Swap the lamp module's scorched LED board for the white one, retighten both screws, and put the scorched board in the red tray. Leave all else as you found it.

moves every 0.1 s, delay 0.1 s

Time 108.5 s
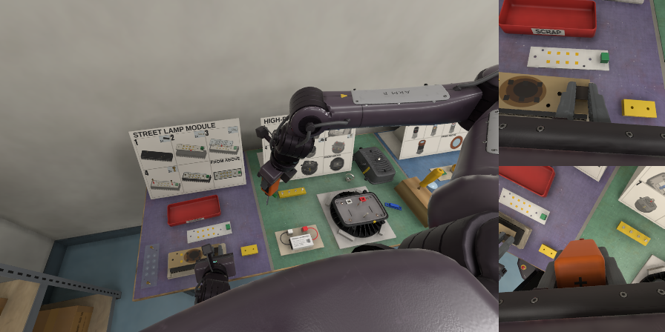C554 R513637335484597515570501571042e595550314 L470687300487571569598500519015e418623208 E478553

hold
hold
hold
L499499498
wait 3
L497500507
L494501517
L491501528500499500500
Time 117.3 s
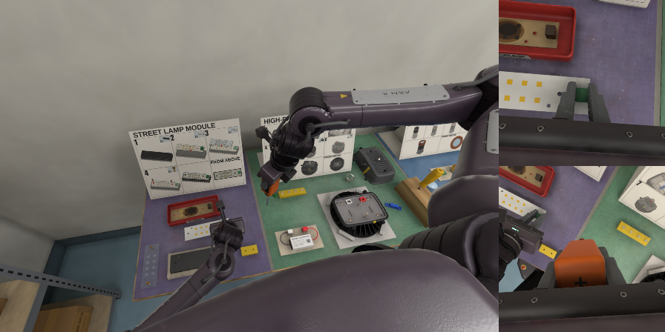C554 R513638335484597515570501571042e595550314 L477692326487583555597500523015e431626225 E478553

L492497468500502500500
L490501458500502500500e480498473
L489503456500502500500e480496472
L490503460e482495476
L492502470500501501500
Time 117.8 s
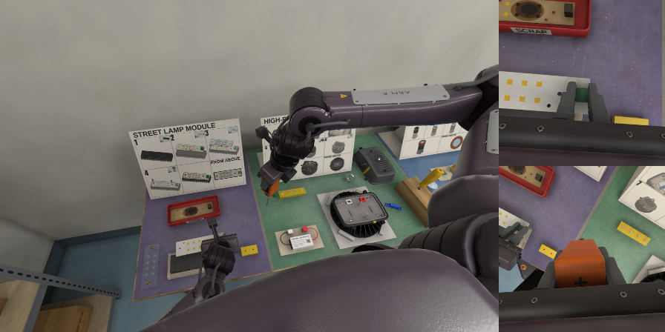C554 R513637335484597515570501571042e595550314 L472691307489583555598499520015e420624212 E478553

L496502481
L498501491
R500499499
hold
hold
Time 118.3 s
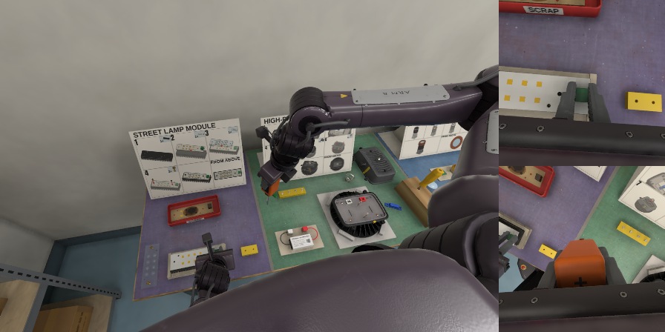C554 R513638335484597515570501571042e595550314 L470692300489583554598500519015e418623209 E478553

L499501499500501499500
L499503499499501499500
L499504498
L499503498
L500503499
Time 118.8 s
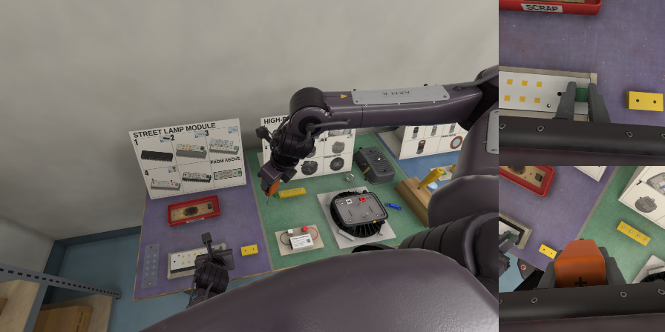C554 R513638335484597515570501571042e595550314 L470694300490584554598500518015e418623209 E478553

L500504499
L500504499
L499503499
hold
hold
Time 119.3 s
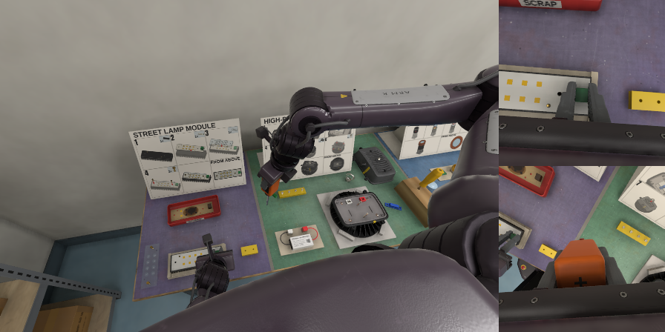C554 R513638335484597515570501571042e595550314 L470696300490584554598500518015e419623209 E478553

hold
L500499499500500500518
hold
hold
hold
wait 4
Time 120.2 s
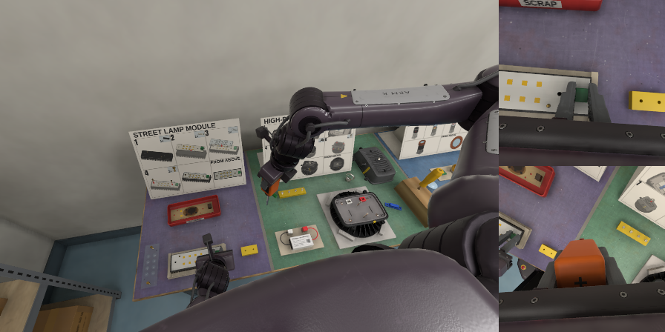C554 R513638335484597515570501571042e595550314 L470696300490584554598500518029e419623209 E478553

hold
hold
L499495498
L499485498
L497478498501500500535
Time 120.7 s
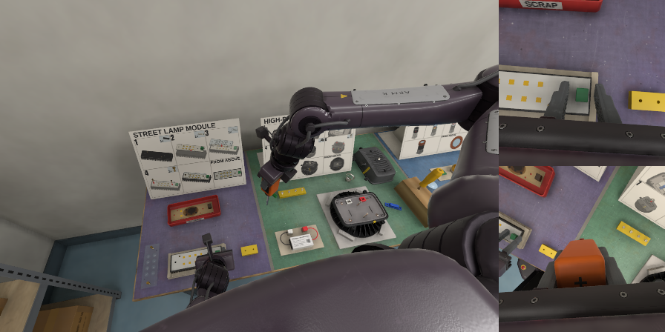C554 R513638335484597515570501571042e595550314 L470693300490584554598500518033e417623209 E478553

L491476496
L479481492501500500500
L466489489503500500500
L457495486504500500500e473481472
L452497484504500501500e471476471
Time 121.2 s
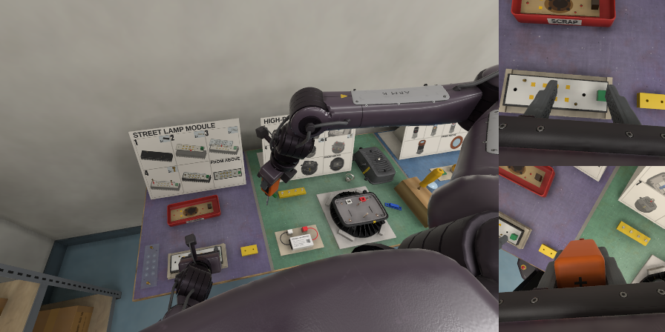C554 R513638335484597515570501571042e595550314 L456685296490582557598499519068e406616200 E478553

L450497483504500501500e469471474
L449497484504500501500
L449497484504500501500
L449497484504500501500
L452497485504500501500
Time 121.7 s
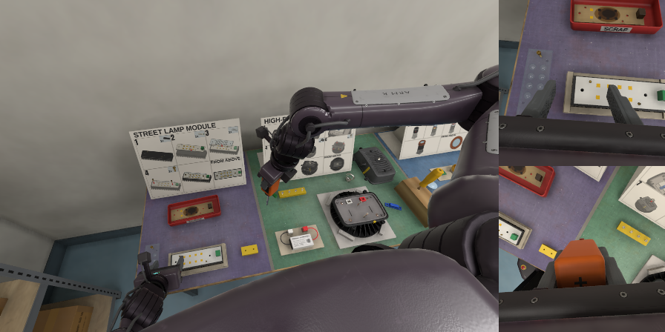C554 R513638335484597515570501571042e595550314 L428683287488577563598500518068e389598189 E478553

L457497486503500500500
L466498489503500500500
L477498492
L488499495
L495499498
